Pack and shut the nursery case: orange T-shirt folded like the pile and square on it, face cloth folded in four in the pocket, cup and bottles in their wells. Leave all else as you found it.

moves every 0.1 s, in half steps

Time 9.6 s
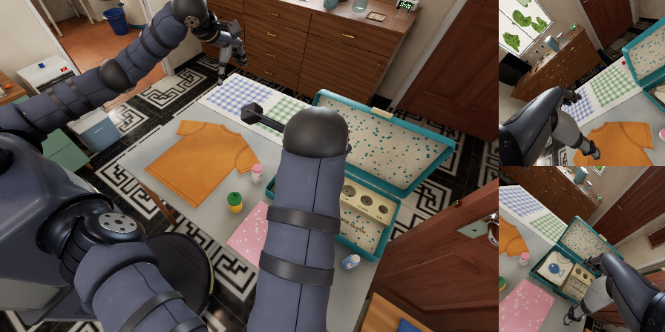C555 R528596316500600500556500583096t515488623i521606624m504606625r487607622l472604602e496578224 L484595403500600500444500417096t515512623i521394624m504394625r487393622l472396602e404592393

Re496476491 Le495492509
Re493466489 Le495490509
Re489456487 Le493490508
Re486448488 Le494490506
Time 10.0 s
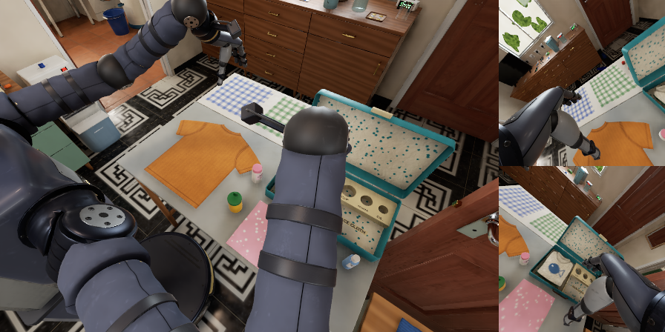C555 R528596316500600500556500583096t515488623i521606624m504606625r487607622l472604602e495571221 L484595403500600500444500417096t515512623i521394624m504394625r487393622l472396602e402590395

Re486448488 Le494488506
Re489452491 Le493488505
Re492460493 Le493488505
Re494466494 Le495490504
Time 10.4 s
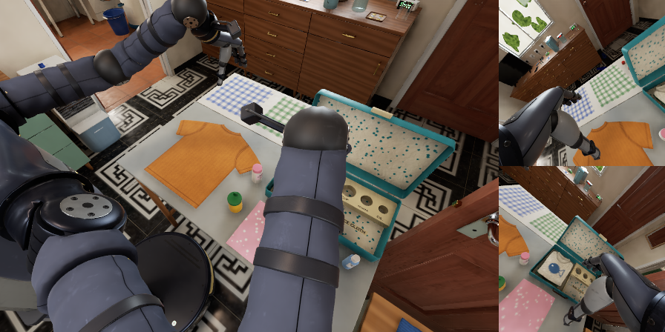C555 R528596316500600500556500583096t515488623i521606624m504606625r487607622l472604602e493561219 L484595403500600500444500417096t515512623i521394624m504394625r487393622l472396602e401587396

Re495472497 L500498500e496492502
R500498500e497478498 Le497494501
Re498484499 Le497494501
R500496500
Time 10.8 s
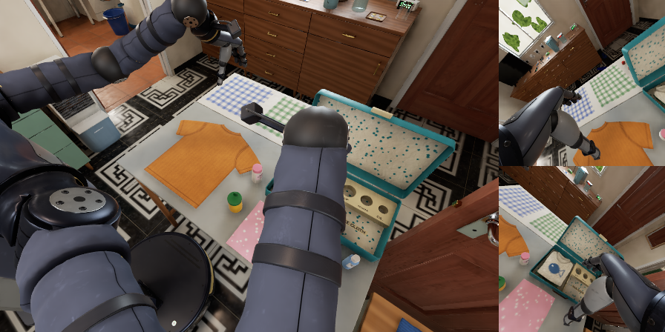C555 R528596316500600500556500583096t515488623i521606624m504606625r487607622l472604602e492556219 L484595403500600500444500417096t515512623i521394624m504394625r487393622l472396602e400586396

hold
hold
hold
R478524522500496500500t500501500r500498500l500499501 L474512513500508500500t500499500r500502500l500501501e467504529
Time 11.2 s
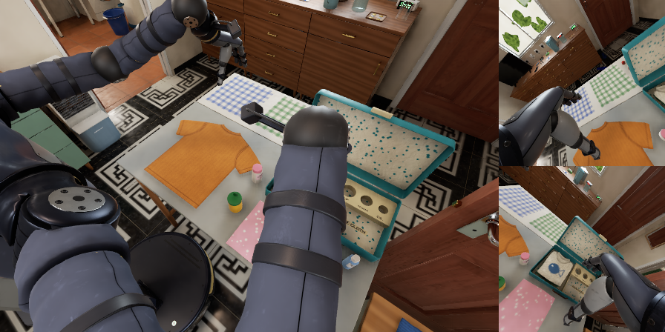C555 R528596316500600500556500583096t515488623i521606624m504606625r487607622l472604602e492556219 L484596403500600500443500418096t515512623i521394624m504394625r487393622l472396602e400586396

R457548542500492500500t500507502i500496501m500498500r500496500l500497502 L452528528500514500500t500493502i500504501m500502500r500504500l500503502e436508555
R447556552500492500500t500502501i500497501m500497500r500497500l500498501 L441538538500516500500t500498501i500503501m500503500r500503500l500502501e420506562
R449554549500492500500t500512502i500496501m500497500r500496500l500497502 L444540537498518499500t500488502i500504501m500503500r500504500l500503502e422506554
R450552543500492500500t500520503i500493502m500495501 L448538530498518499500t500480503i500507502m500505501e427514543
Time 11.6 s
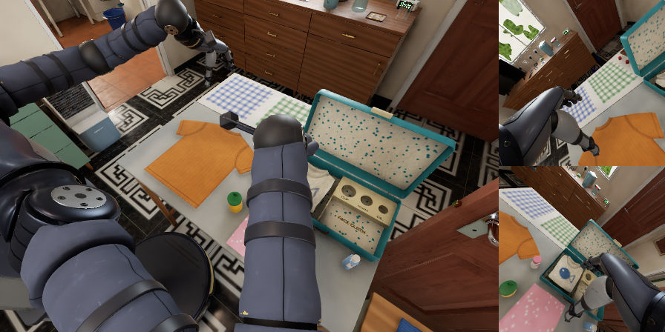C555 R517609327500600500551500586091t515496625i521601626m504603625r488602622l472600605e498561224 L472604411500600500433501426091t515504625i521399626m504397625r488398622l472400605e385587408

R450550538500492500500t500503500i500496500m500495500r500496500l500498501 L451538525499518502500t500497500i500504500m500505500r500504500l500502501
R448546537500492500500t500495499i500499500m500499500 L451534525499518502500t500505499i500501500m500501500
R446544541500492500500t500502500i500496501m500498500r500496500l500498501 L452532528500516500500t500498500i500504501m500502500r500504500l500502501
R444544544500492500500t500497499i500501500m500499500l500498501 L453536529500516500500t500503499i500499500m500501500l500502501
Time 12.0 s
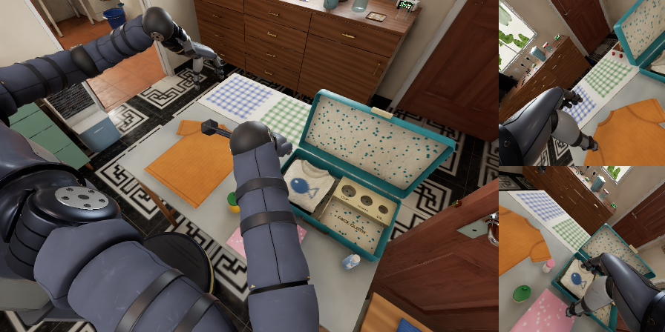C555 R507618334500600500546500589085t515499626i521598626m504600626r488598622l472598605e505573232 L463610415500600500425500434085t515501626i521402626m504400626r488402622l472402605e371593414

R446544545500492500500t500510501i500494501m500496500r500496500l500497501 L453538529500518500500t500490501i500506501m500504500r500504500l500503501
R447544543500490500500t500494498i500502499m500498500l500499501 L453536529500518500500t500506498i500498499m500502500l500501501
R444544541501490498500t500498499i500500499m500496500r500496500l500498501 L454536527497516501500t500502499i500500499m500504500r500504500l500502501
R443544539501492498500i500501499m500496500l500498501 L455536525499516502500i500499499m500504500l500502501
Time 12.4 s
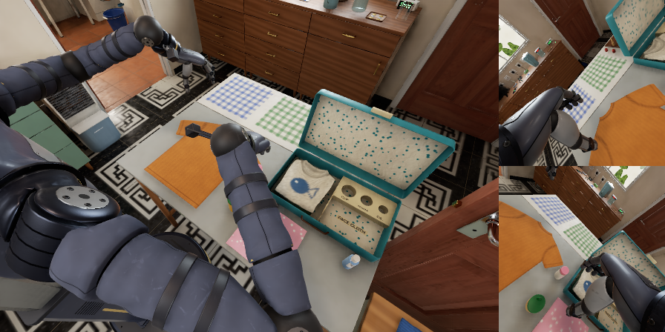C555 R494628344500600500539500592081t515500625i521596626m504596626r488593622l472596607e510591244 L452620422500600500416500445081t515500625i521404626m504404626r488407622l472404607e357599416

R446542538500492500500t500501499i500498499m500496500r500496500l500498501 L459538523500516500500t500499499i500502499m500504500r500504500l500502501
R446540541500492500500i500497500m500495500l500497501 L463536525500516500500i500503500m500505500l500503501
R447540543500492500500t500503500i500496500m500495500r500496500l500497501 L465536524500518500500t500497500i500504500m500505500r500504500l500503501
R444538544500492500500t500504500i500496500m500495500l501497501 L468536523500518500500t500495500i500504500m500505500l500503501
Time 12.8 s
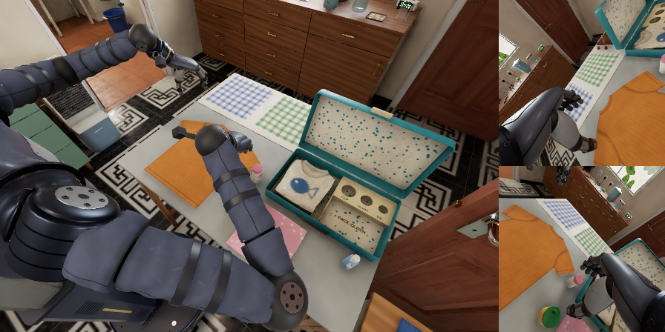C555 R482637353500600500534500594074t515502625i521592626m504590626r488589622l472592608e510606258 L444628427500600500410500457074t515498625i521408626m504410626r488411621l472408608e346603416

R442536540500490500500t500505500i500496500m500495500r500496500l500496501 L470538524500516500500i500504500m500505500r500504500l500504501
R443536539500490500500i500496500e485544558 L469538521500516500500t500496500i500504500
R443536539500492500500t500504500i500496500m500497500r500497500l500496501e483542557 L470536520498518499500t500496500i500504500m500503500r500503500l501504501
R439536541502494501500t500504500i500496500l500498500 L470536520500516500500t500496500i500504500
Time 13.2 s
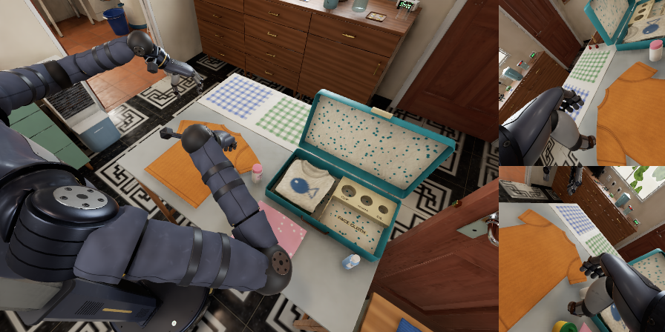C555 R470645362500600500528500596064t515507624i521587626m504585626r488585622l472587609e506617271 L437636432500600500405500468063t515493625i521413626m504415626r488414621l472413609e338606415

R435536541502494501500t500504500i500496500m500497500r500497500l500497500 L467538520500512500500t500496500i500504500m500503500r500503500l500503500
R435532536500494500500i500499500m500499500 L468536519500512500500i500501500m500501500
R433528533t501513499i500494500m500495499r500497500l500498500 L471534518500512500500t501487499i500506500m500505499r500503500l500502500
R430530529501496498500t500502500i500499500m500499500 L477536516500512500500t500499500i500501500m500501500
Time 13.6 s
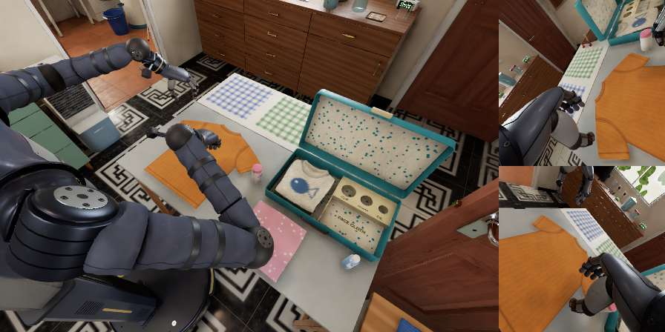C555 R455652370500600500524500597051t515516624i521582626m504581625r488582622l472584609e499627284 L431643436500600500403500477051t516484624i521418626m504419625r488418622l472416609e331608414

R425532526500494500500t501512499i500493499m500495499r500497500l500497500 L477540516500514500500t500488498i500507499m500505499r500503500l500503500
R421532524500494500500t499498500i500498500m500498500 L478540515500514500500t499502500i500502500m500502500e481504496
R420530523500494500500t500506500i500496500r500497500l500497500 L476538514500512500500t500494500i500504500r500503500l500503500
R421528521500494500500t499496500i500499500m500499500e455526546 L476536514500512500500t500504501m500501501
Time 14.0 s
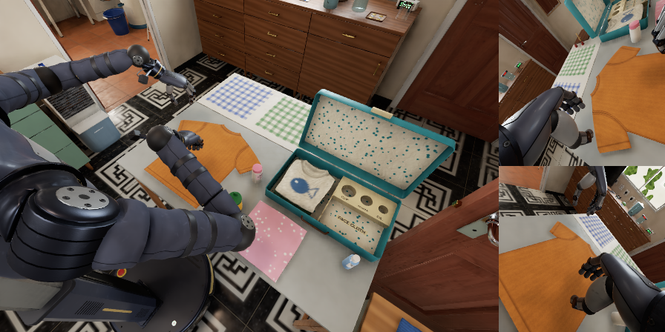C555 R441658374500600500520500598046t515518624i521579625m504579625r488580622l472581609e489635295 L427651439500600500401500486046t515482624i521421625m504421625r488420622l472419609e327609413

R422526519t500499500i500497500m500497500r500497500l500498500e454522543 L477536512500512500500t500501500i500503500m500503500r500503500l500503500
R420526518502496501500t500502500m500499500l500498500 L479538513500512500500t500497500m500502500
R417530516502494501500t500502500i500497500m500498500r500497500l500497500 L479538513500514500500t500498500i500502500m500503500r500503500
R413530514500494500500t500505500i500497500 L480538511500514500500t500494500i500504500m500502500l500502500
